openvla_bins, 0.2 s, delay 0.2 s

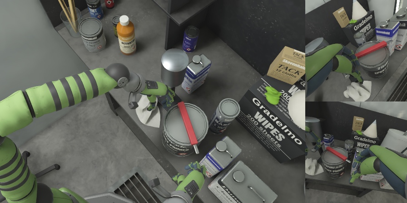R 93 231 859, -11 7 99, 86 -50 13, 35, tips 15 16 147, 24 66 144, 6 66 143. L 16 16 1006, 6 49 87, -96 28 -9, 41, tips 14 -13 147, 23 -68 144, 6 -69 144. Camera 1182, 0 -39 -92

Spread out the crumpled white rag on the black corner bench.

128 128 128 128 128 128 77 128 128 128 128 128 128 128 128 128 107 110 153 111 132 118 88 128 128 128 128 128 128 128 128 128
